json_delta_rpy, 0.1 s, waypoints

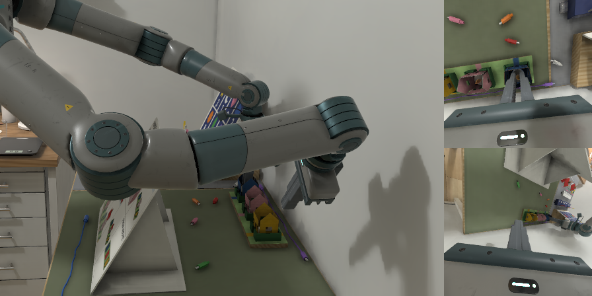R 691 -317 1021, -5 65 -76, -5 76 65, 0. L 730 206 863, 0 1 -100, 3 100 1, 11. Base. Camera 393 -1230 1412, 17 94 -29, 99 -16 5

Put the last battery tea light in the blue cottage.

{"right": {"position": {"x": -0.1, "y": 0.6, "z": 0.3}}, "left": {"position": {"x": -0.4, "y": 0.1, "z": -14.4}, "rotation": {"roll": -0.1, "pitch": -0.3, "yaw": 0.0}, "grip": 0.07}, "base": {"forward": 0.0, "left": 0.2, "turn_left": 0.0}}
